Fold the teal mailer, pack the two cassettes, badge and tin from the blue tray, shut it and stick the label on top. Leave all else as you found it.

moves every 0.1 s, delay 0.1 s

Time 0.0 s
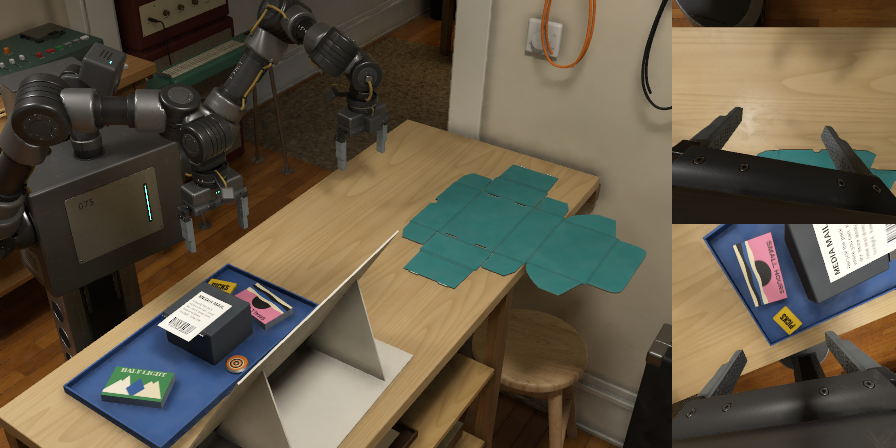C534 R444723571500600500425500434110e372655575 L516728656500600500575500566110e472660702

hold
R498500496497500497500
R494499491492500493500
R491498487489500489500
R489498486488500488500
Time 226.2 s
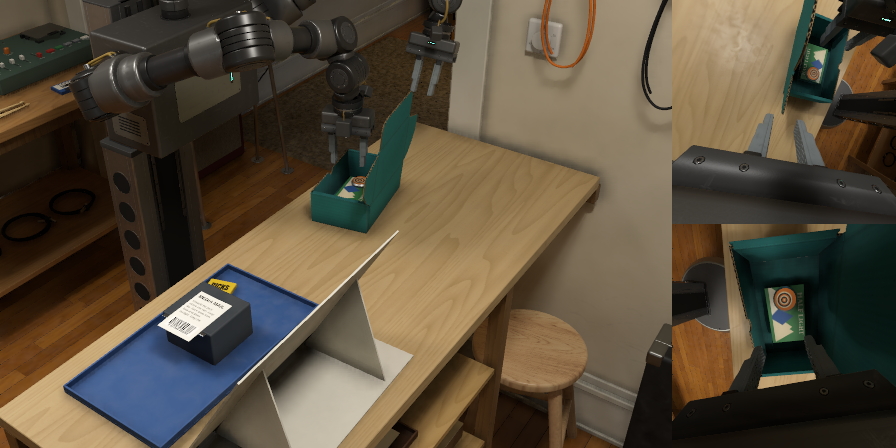C534 R505726643501600500598499479056e456638606 L551699682478593472409490540030e531629757

R471500453500483501500
R471501455500482500500
R472501457500482500500
R473501461500482501500e472493469
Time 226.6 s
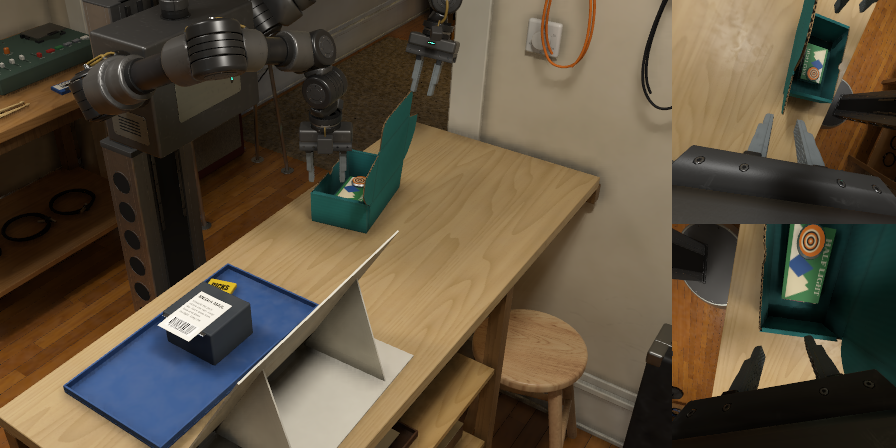C534 R493726625500600500600500503056e444636589 L551699682478593472409490540030e531629757

R473500464500482501500
R473501467500482501500
R474501468500482500500
R474501470500482500500
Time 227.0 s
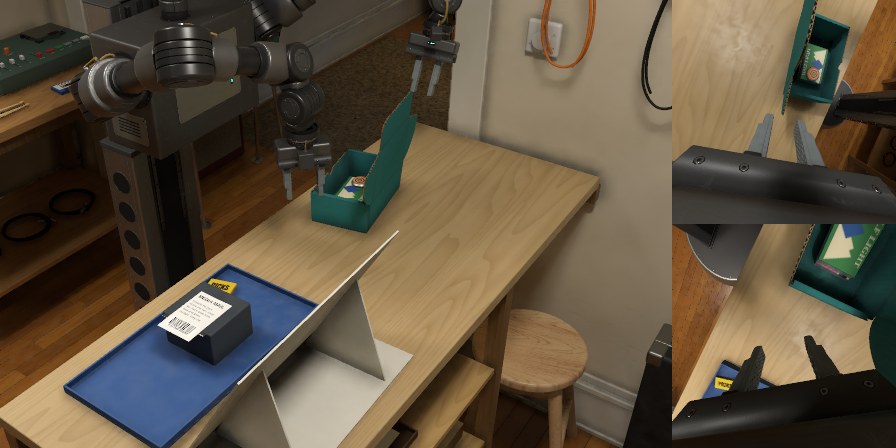C534 R481726611500600500596500528056e432634577 L551699682478593472409490540030e531629756

R475501471499482500500
R475501472499482500500e474496481
R475501474500482500500
R475502474500481501500
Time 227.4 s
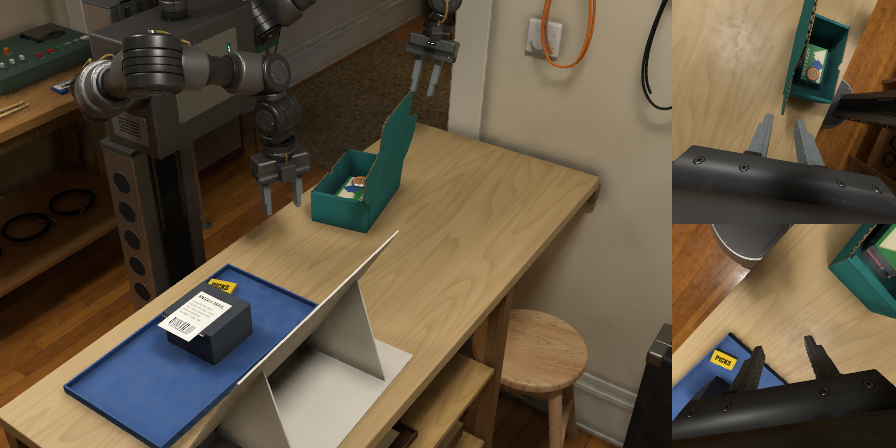C534 R471727600500600500586500552056e420633569 L551699682478593472409490540030e531628756

R476503473500481501504
R477502472500482500500
R476502471500482500500e469501485
R475502472500482500500
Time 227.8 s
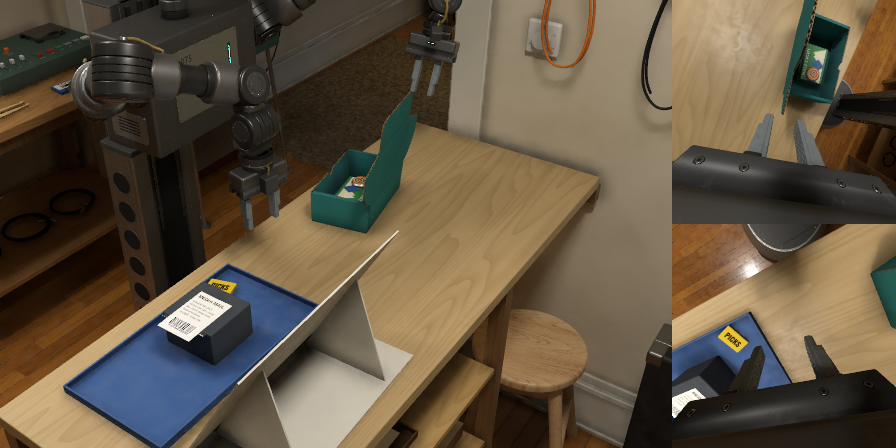C534 R461728589500600500569500572060e408634563 L551699682478593472409490540030e531629757

R475501473500482500500
R475501473500482500500
R476502472499482500500
R478507473499483500500
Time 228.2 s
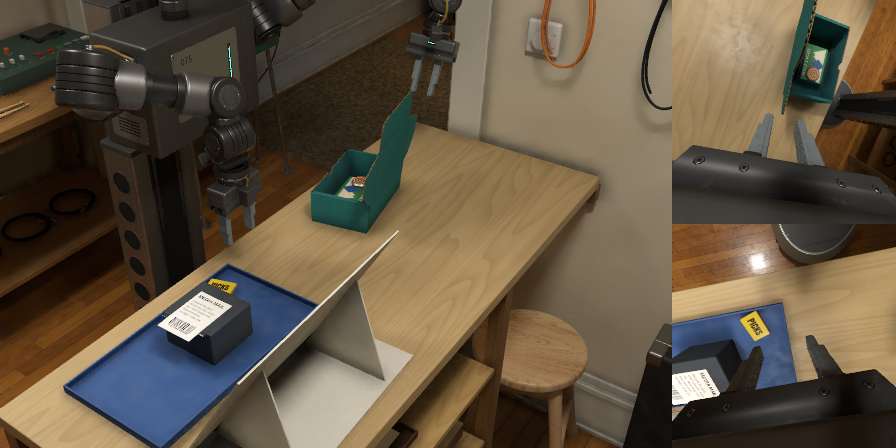C534 R450729578500600500548500588060e395636558 L551699682478593472409490540030e531629756

R480513476500484501503
R485522483500489501500e487522487
R493527491500494500500
R498527497500498500495
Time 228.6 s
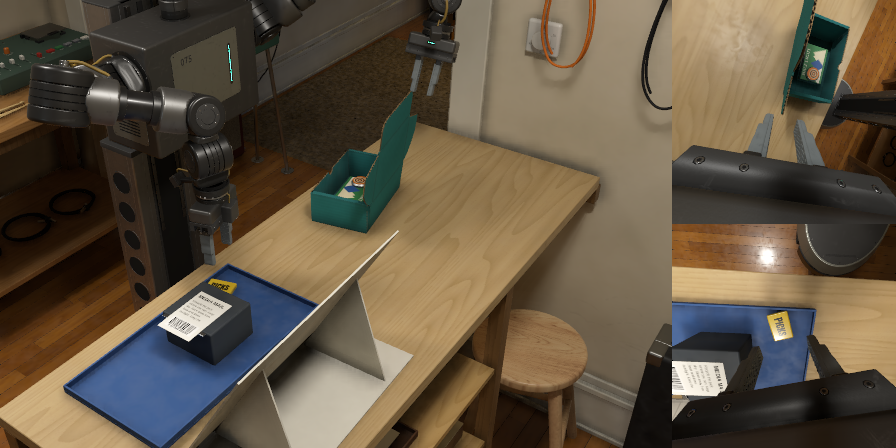C534 R443735570500600500531500595063e389644553 L551699682478593472409490540030e531629757

R500522500
R500512501
R500504501499500500505
hold
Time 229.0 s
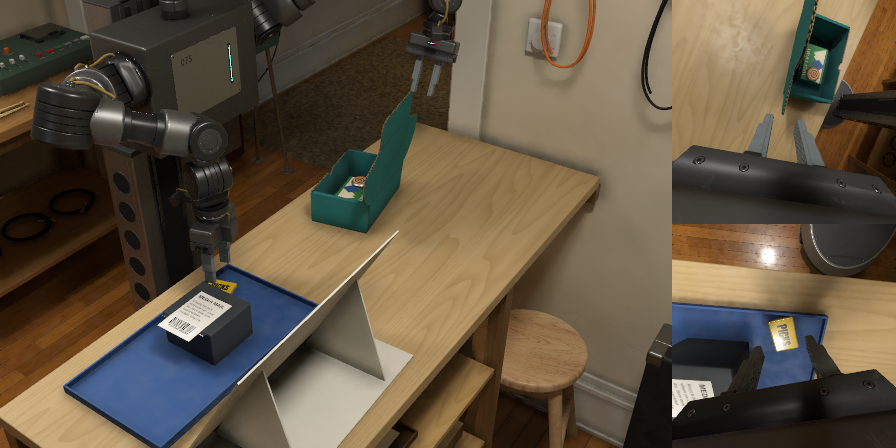C534 R443743570500600500530500595058e390647552 L551699682478593472409490540030e531629757

hold
hold
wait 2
R500506500500500500503
R499512500500500500496
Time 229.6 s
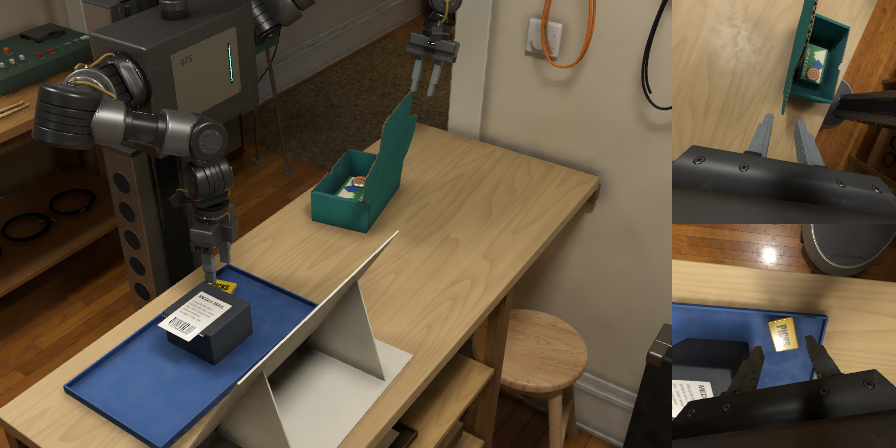C534 R442743570499600500530501595058e391648552 L551699682478593472409490540030e531629756

R500517499e501515495
R501517499500500499493
R500516499
R499514500
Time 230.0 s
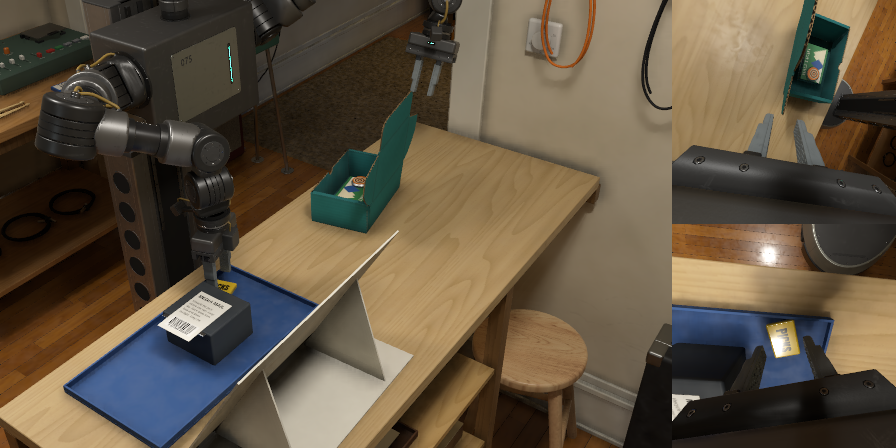C534 R443749570500600500530500596053e392653550 L551699682478593472409490540030e531629756

R499511500
R499509500
R500505500e500507498
hold
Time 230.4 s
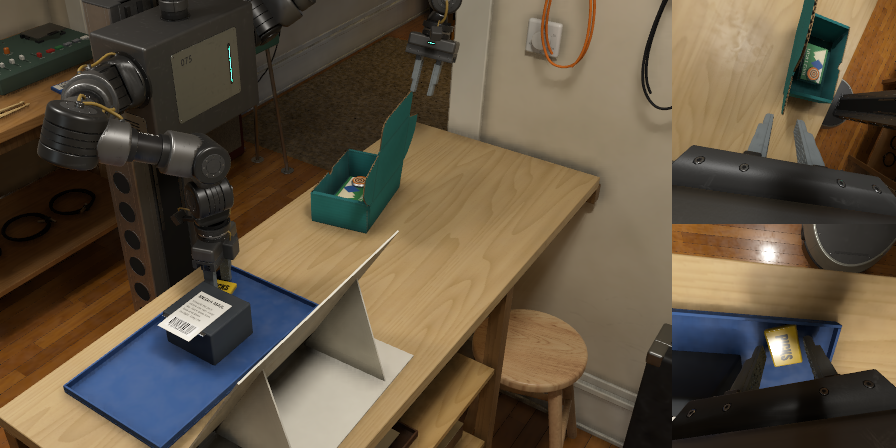C534 R442754569500600499530501596053e392656550 L551699682478593472409490540030e531629756

hold
hold
R500500500500500500497
hold
hold
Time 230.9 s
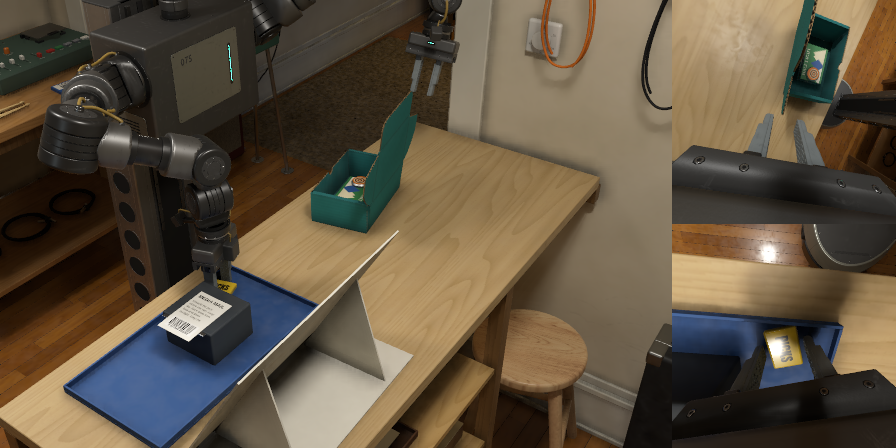C534 R442754569500600499530501596050e392657550 L551699682478593472409490540030e531629756

R499500500500500500497
hold
R500499501500500500497
hold
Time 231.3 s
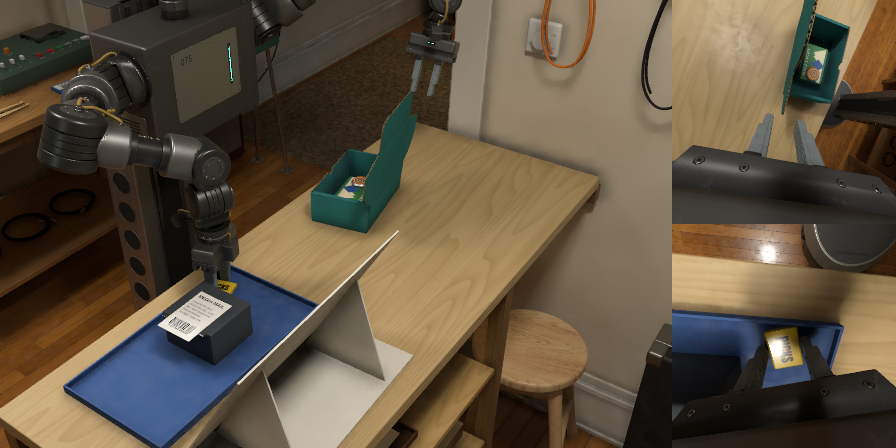C534 R442754569500600499530500596044e392657550 L551699682478593472409490540030e531629756

R500500500500500500497
R500500500
R500500500500500500497
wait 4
R500487499
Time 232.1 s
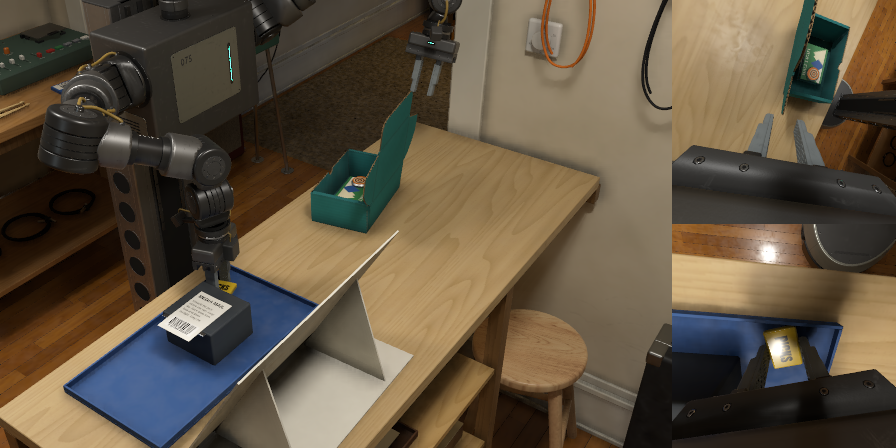C534 R442754570500600499530501596042e392656550 L551699682478593472409490540030e531629756

R499474499
R500461499
R501456500500501500500
R504454504500503501500
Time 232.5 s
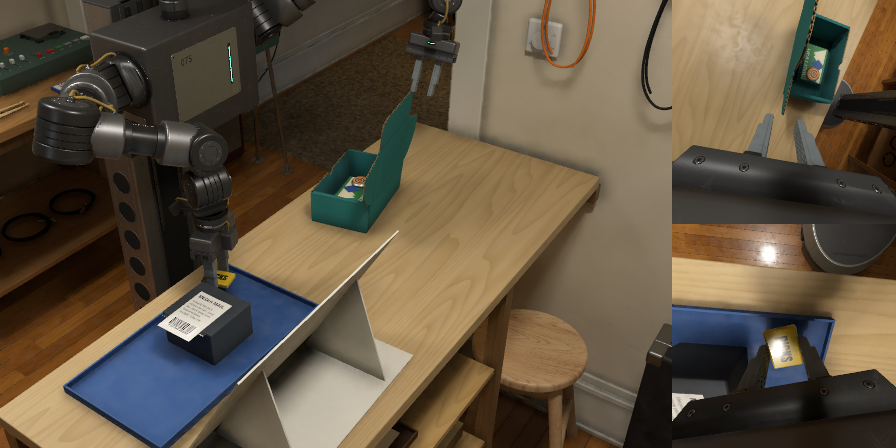C534 R442742569500600499530500595042e388649551 L551699682478593472409490540030e531629756

R509457509500507501500e503472511
R515471517500512501500
R520486523500515500500
R523495527500517500500
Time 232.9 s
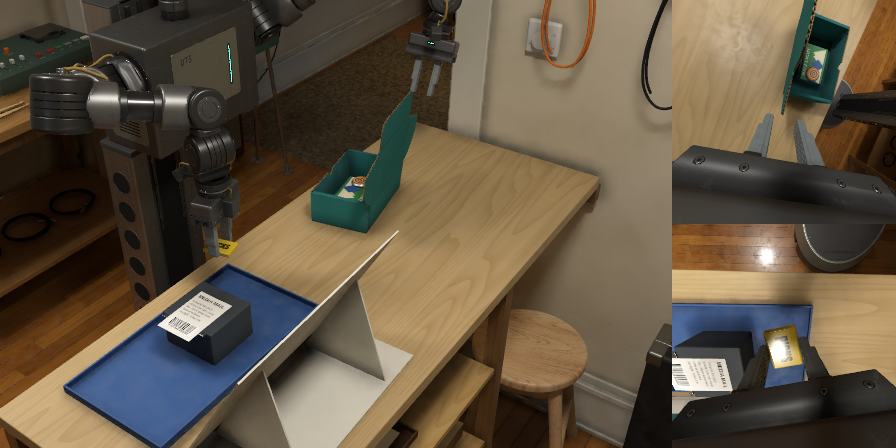C534 R447728574500600499541501591042e393641555 L551699682478593472409490540030e531629756

R524498527501518500500
R524499527501519500500
R524499527500518500500e532494514
R524499527500518500500
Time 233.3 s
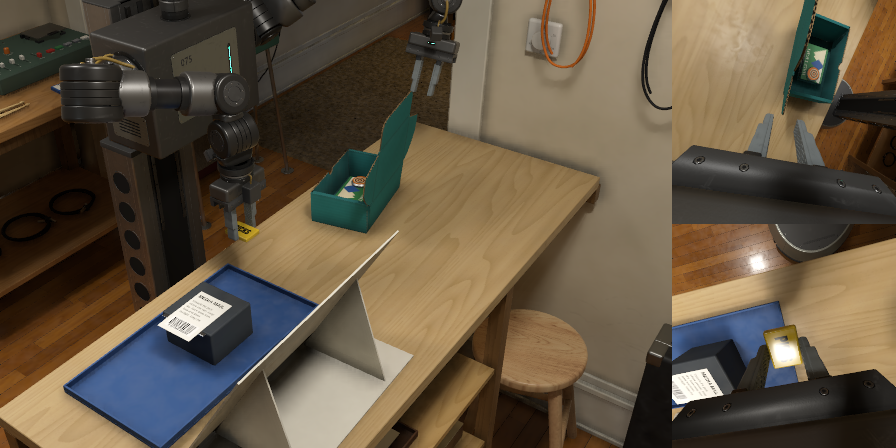C534 R457727584500600500563500578042e406639559 L551699682478593472409490540030e531629756

R525499526500518500500
R524499526500518500500
R523499525500518499500
R522499525500518499500
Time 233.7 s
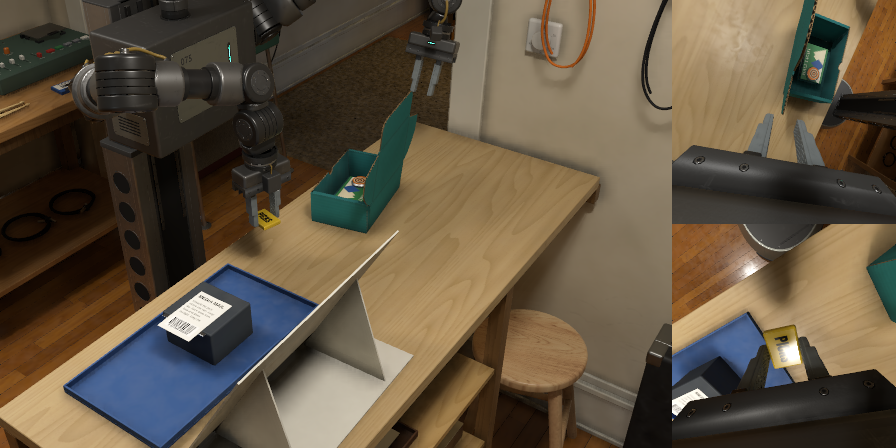C534 R467727594499600500580501560042e419638565 L551699682478593472409490540030e531629756

R522499526500518500500e526498519
R522499526500518500500
R523499526500518500500
R524499527500518499500e525498523
